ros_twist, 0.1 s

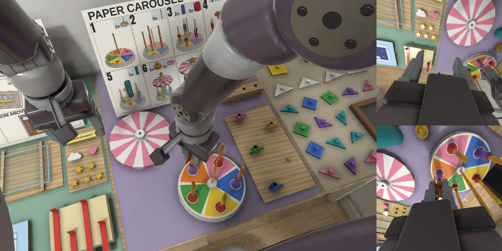R 387 20 907, 0 0 -100, -82 -58 0, 15. L 464 235 1011, 0 0 -100, 0 -100 0, 66. Base. Camera 149 109 1469, 49 -16 -86, -31 -95 0

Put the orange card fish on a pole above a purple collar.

right_twist: {linear: {x: 0.001, y: -0.005, z: -0.023}, angular: {x: 0.00, y: 0.00, z: 0.00}}
right_gripper: {position: 0.010}
left_twist: {linear: {x: 0.000, y: 0.000, z: 0.000}, angular: {x: 0.00, y: 0.00, z: 0.00}}
left_gripper: {position: 0.066}
cmd_vel: {linear: {x: 0.000, y: 0.000}, angular: {z: 0.00}}
